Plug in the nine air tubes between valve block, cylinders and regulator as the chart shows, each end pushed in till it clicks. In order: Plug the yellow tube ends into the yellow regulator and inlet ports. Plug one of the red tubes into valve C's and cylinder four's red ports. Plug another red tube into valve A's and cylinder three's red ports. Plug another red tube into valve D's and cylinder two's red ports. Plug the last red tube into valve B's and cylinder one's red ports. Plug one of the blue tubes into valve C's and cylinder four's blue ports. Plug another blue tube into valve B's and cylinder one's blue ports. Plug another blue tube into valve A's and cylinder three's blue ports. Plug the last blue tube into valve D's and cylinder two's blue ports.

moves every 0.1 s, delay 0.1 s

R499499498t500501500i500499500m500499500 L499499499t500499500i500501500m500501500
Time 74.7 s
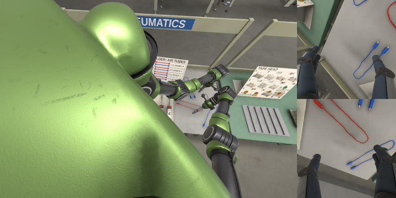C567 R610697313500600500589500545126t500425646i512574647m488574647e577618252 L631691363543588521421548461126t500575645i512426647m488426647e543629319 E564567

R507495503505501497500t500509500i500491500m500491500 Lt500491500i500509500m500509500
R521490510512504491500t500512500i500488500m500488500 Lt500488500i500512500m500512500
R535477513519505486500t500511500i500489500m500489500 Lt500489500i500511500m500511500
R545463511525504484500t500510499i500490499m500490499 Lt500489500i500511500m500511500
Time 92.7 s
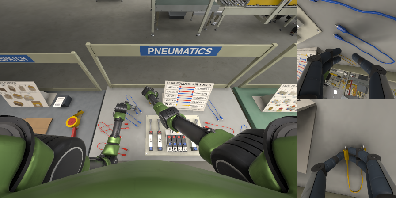C560 R514729376500600500409500458008t500487645i512512646m488512646e531635298 L466713352550580533421526555026t500522645i512479646m488479646e445655238 E500560

R501474498501500500500i500487495m500487495 L507495499502501501500
R502467497509498502500t500515494 L509494500503501501500
R502467494517495502500 L510493499504502501500
R504464491526490501500 L512492500504502501500
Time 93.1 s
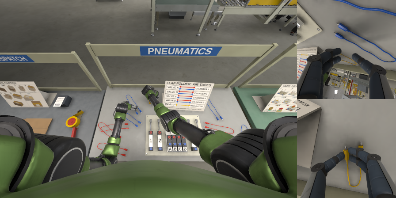C560 R514723376500600503409501457008t500488644i512512646m488512646e534639292 L468711352549580534421525556026t500522645i512479646m488479646e445655237 E500560

R505457490532486497500 L514491500505502501500
R506452489534483493500 L515490501506502502500
R506449488534481489500 L516490501507502502500
R506447488532479484500 L518489501508502502500
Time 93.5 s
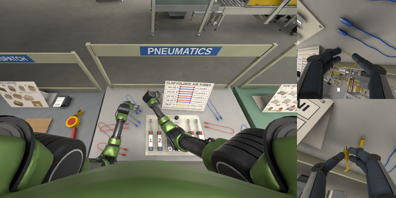C560 R515709374499593536417519448008t500488645i512512646m488512646e543651270 L472709353549579537422521559026t500522645i512479646m488479646e444655237 E500560

R506447488531478481500 L520489501509502501500
R506446489530477478500 L520488501509503501500
R506446489528477477500 L520488502509503501500
R505443489527478475500 L521488502509503501500
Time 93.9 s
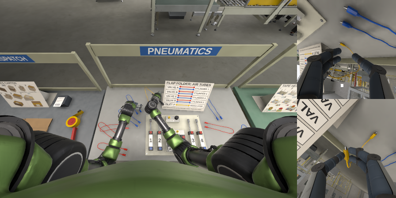C560 R518690371503574567439555443008t500488645i512512646m488512647e553655251 L478705354549576544423513563026t500522645i512479646m488479646e443655235 E500560

R505441490525479473500 L521489502509503500500
R504442491523481473500 L520490502508503500500
R503444493520485476500 L519491503507504500500
R502451495516489480500 L518493503506503500500
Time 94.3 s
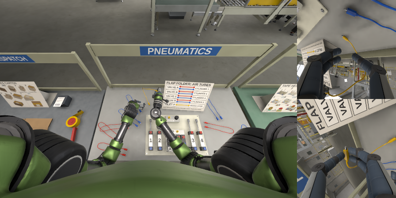C560 R519670369502550587475584452008t500488645i512512646m488512647e560655239 L485701355550571550426505567026t500522645i512479646m488479646e442654235 E500560

R501457496513492485500 L516494503505503500500
R501462497510495490500 L514496503504502499500
R501463497507497494500 L512497503503502499500
R501462498 L511499503
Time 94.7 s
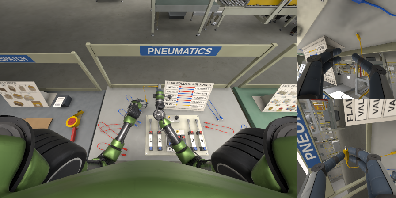C560 R520654367501535594497594465008t500488645i512512646m488512647e563654235 L491699357551568552428501570026t500522645i512479646m488479646e441655236 E500560

R500461498502499499500 L509501503501501500500
R500460498 L507502504
R500461498 L505503503
R500470499 L503502502
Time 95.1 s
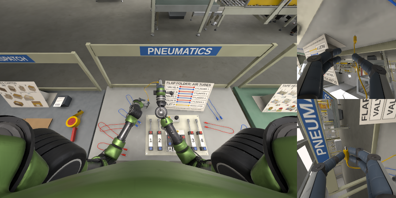C560 R520640367500532595500595468008t500488645i512512646m488512647e562654235 L495699358552567553429500570026t500522645i512479646m488479646e442655238 E500560

R500482499
R500492499
R500497498 L500500499
hold
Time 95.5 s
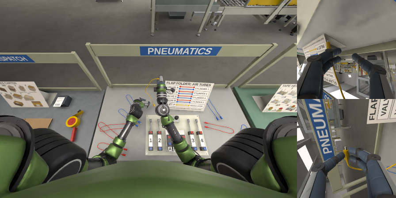C560 R520633367500531595500595469008t500488645i512512646m488512647e562655236 L495700359552567553429500571026t500522645i512479646m488479646e443655239 E500560

hold
Rt500514494i500486494m500486494
hold
hold
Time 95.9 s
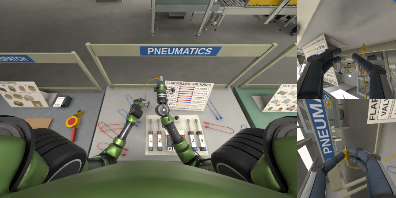C560 R520632367500531595500595469008t500488645i512512646m488512647e562655236 L495700359552567553429500571026t500522645i512479646m488479646e443655239 E500560

hold
hold
hold
hold
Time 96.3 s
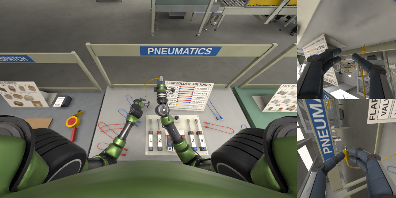C560 R520632367500531595500595469008t500488645i512512646m488512646e562655236 L495700359552567553429500571026t500522645i512479646m488479646e443655239 E500560

hold
hold
hold
hold
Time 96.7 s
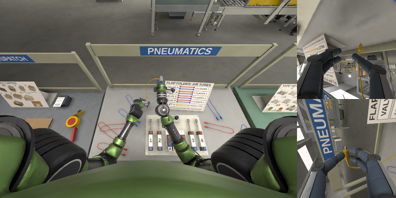C560 R520632367500531595500595469008t500488645i512512646m488512646e562655236 L495700359552567553429500571026t500522645i512479646m488479646e443655239 E500560

hold
hold
hold
hold
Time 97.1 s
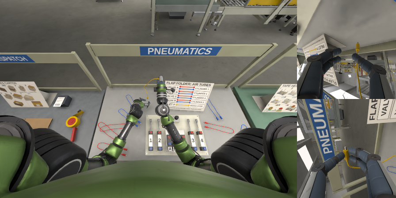C560 R520632367500531595500595469008t500488645i512512646m488512646e562655236 L495700359552567553429500571026t500522645i512479646m488479646e443655239 E500560

hold
hold
hold
hold
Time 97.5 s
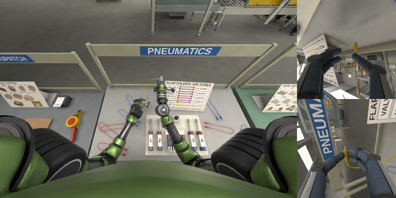C560 R520632367500531595500595469008t500488645i512512646m488512646e562655236 L495700359552567553429500571026t500522645i512479646m488479646e443655239 E500560

hold
hold
hold
hold
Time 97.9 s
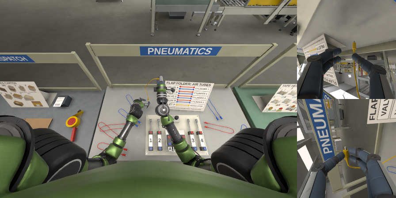C560 R520632367500531595500595469008t500488645i512512646m488512646e562655236 L495700359552567553429500571026t500522645i512479646m488479646e443655239 E500560

hold
hold
hold
hold
